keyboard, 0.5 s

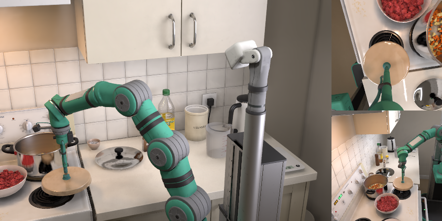R -407 876 1440, 1 100 0, -30 0 95, 0. Camera 952, 0 37 93, 100 0 0

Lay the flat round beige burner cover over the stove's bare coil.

> a61 f24 s1
